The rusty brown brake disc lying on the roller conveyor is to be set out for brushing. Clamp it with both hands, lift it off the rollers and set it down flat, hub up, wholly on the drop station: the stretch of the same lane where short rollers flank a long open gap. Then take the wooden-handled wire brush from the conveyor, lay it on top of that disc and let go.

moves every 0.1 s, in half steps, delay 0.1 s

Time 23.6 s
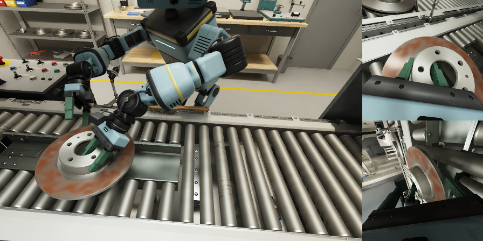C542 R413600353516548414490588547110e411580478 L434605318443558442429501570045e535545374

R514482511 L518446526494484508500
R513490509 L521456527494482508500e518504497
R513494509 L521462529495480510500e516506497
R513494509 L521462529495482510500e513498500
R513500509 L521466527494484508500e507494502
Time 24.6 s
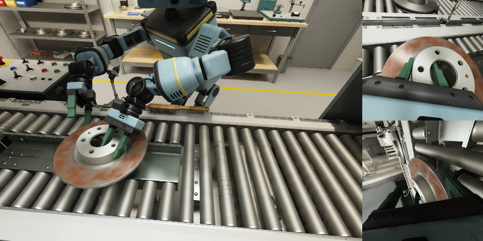C542 R414601355516547413490588546110e409581480 L446606327461558428413501549045e540546373

R511524507 L497492511494496508500
R511520507 L495488510
R511518507 L494486508
R511516507 L493484506
R509514508 L493482506
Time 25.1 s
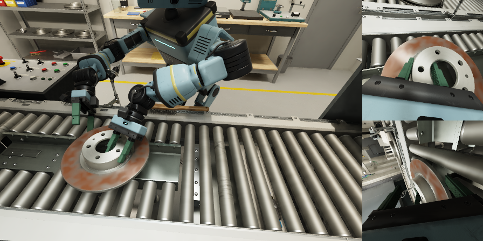C542 R414610355516547413490588546110e410586481 L448614328463558428411501546045e538549372

R507508508 L493480506
R507504510 L492478507492498507500
R505500511 L492478509
R505498511 L493482506
R504496513 L495486504
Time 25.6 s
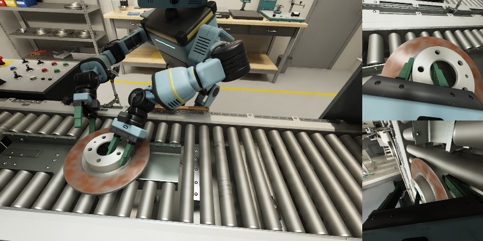C542 R414612356516547413490588546110e409588481 L447617328463561429412501547045e537549372

R503494516 L495484504
R502488520 L497486503
R500482527
R496476530
R494490523
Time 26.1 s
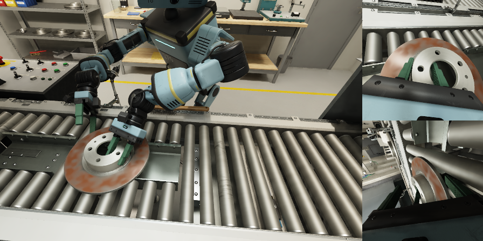C542 R414609360517546413491589545110e403587486 L446618329462559429412501547045e536550372

hold
hold
R501502504
hold
R501498504 L499496496490496507523
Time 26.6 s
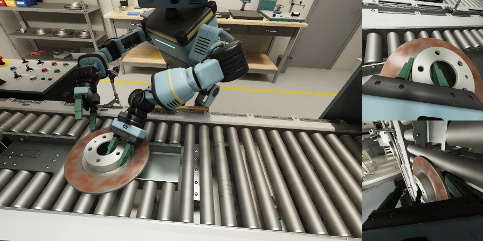C542 R414609361517547413491588546110e402587487 L446618329462559429412501547046e536550372

R500490506
R498484509
R495476512
R494468516 L503504503
R494460521 L511494516e514506498
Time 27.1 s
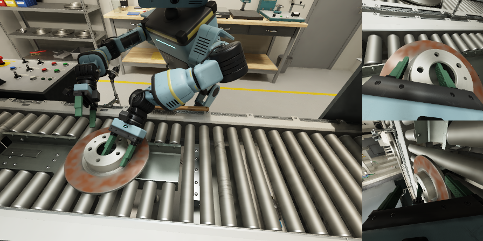C542 R413606363517547413491588546110e400586488 L446617328462555426411500546069e535551372

R494454521 L520482532
R491452519 L526468546507492502500
R489454518 L531462555512484507500
R483452513 L533468555520474511500
R484454511 L533478549527466515500
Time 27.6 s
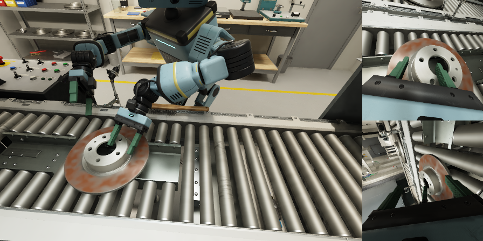C542 R411594368516547413491588546110e395580492 L451611338464557426409495540069e541548373

R484454511 L532480545532462516500
R485458513 L534480544532460516500
R487462512 L536482546532460516500
R489468512 L538486545532462516500e521500502
R492478509 L540488543532462516500
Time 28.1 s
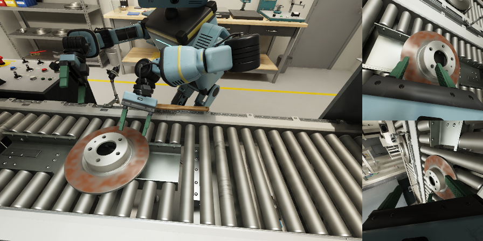C542 R407583372517547413491588546110e393574495 L460605350479572433403475504069e545544374

R495486504 L542488544532460516500
R498492501 L539486547532460516500
L538486549532462516500
L537484547532462516500
R500500500 L536486546532460516500
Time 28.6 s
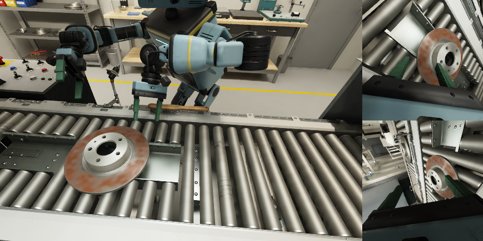C542 R406579373517547413491588546110e392573495 L471601363488586450415465461069e553544375

L533486547532460516500
L533486547532462516500e537516504
L534488546532462516500e543522504
L536490546532462516500e546522507
L535490548530462516500e547524509
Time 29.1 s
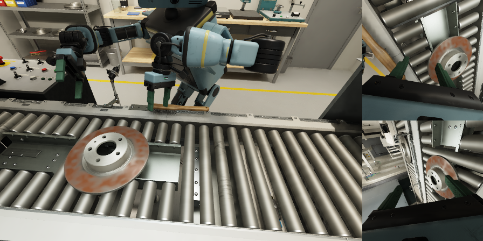C542 R405579373517547413491588546110e392573496 L482597377487596475444472422069e566549377

L533488547530462516500
L531486547532462516500
L531486547532462516500
L531496549529464514500
L526510546525468514500
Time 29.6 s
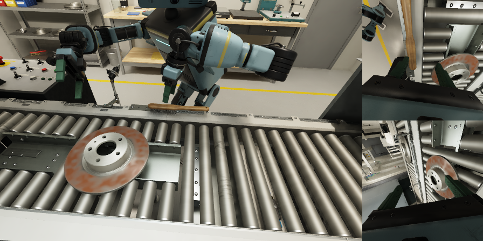C542 R405579373517547413491588546110e392573495 L490594390477597497480492402069e579557381

L514528533515482508500
L501538516
L497528505502500499500
L498510501
hold
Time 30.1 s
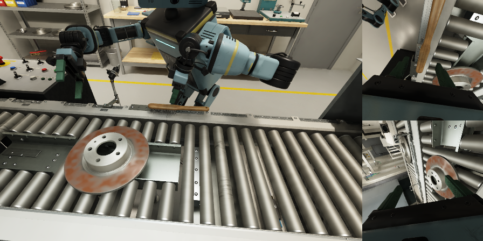C542 R405579373517547413491588546110e392573495 L493600396472596503492500400069e583562382

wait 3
L499500498
L498502499
R500502500 L498502499
hold
hold
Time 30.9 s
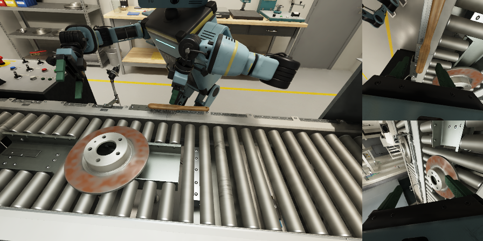C542 R406579373517547413491588546110e392573495 L492600396472596503491501400069e582562382

hold
L493514498
L485530498
L481548499
L482558501
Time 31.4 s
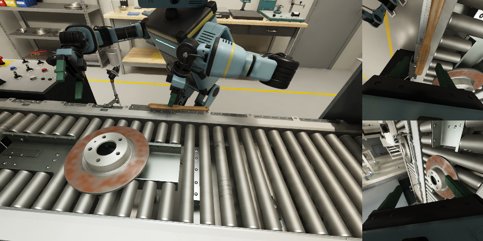C542 R405579373517547413491588546110e392573496 L490606395472596503491501400069e580562381

L484554503
L486540502
L490526503
L494516502
hold
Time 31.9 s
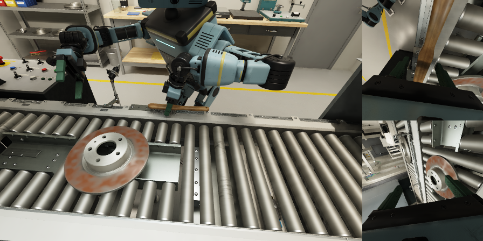C542 R405579373517547413491588546110e392573495 L487616396472596503491501400069e577561379

L500502500
hold
hold
L500500500500500500493
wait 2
L500500500500500500493
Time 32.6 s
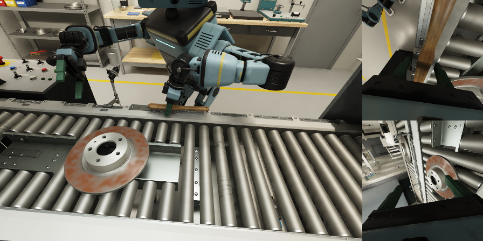C542 R406579373517547413491588546110e392573495 L486617396472596503491501400062e577561379

hold
L500500500500500500493
hold
L500500500500500500493
hold
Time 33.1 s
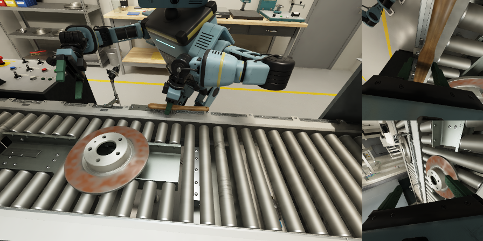C542 R406579373517547413491588546110e392573495 L486617396472596503491501400041e577561379

L500500500500500500493
hold
L500500500500500500493
hold
L500500500500500500493
